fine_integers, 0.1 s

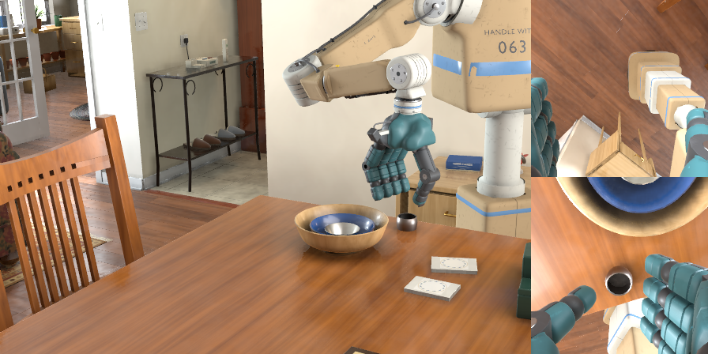R 318 -415 93, -1 -1 -100, -91 -42 1, 56, tips 0 -42 180, 43 40 184, 14 40 184, -14 40 184, -43 40 184. L 283 337 434, 0 1 -100, 0 -100 -1, 156, tips 0 97 180, 43 -93 183, 14 -93 183, -14 -93 183, -43 -93 183. Camera 1868 -1067 641, -93 20 -29, 22 97 -4
31752,-41483,9285,26353,-16806,-3,5618,0,-4241,18014,4273,3957,18357,1424,3957,18357,-1424,3957,18357,-4273,3957,18357,28327,33727,43395,-31350,12,12,15640,0,9659,18024,4273,-9338,18343,1424,-9338,18343,-1424,-9338,18343,-4273,-9338,18343

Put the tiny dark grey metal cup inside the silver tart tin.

31486,-40416,8636,26236,-17051,-141,5678,0,-4306,18001,4273,3970,18350,1424,3970,18350,-1424,3970,18350,-4273,3970,18350,28300,33745,43388,-31351,19,10,15640,0,9659,18024,4273,-9338,18343,1424,-9338,18343,-1425,-9338,18343,-4273,-9338,18343
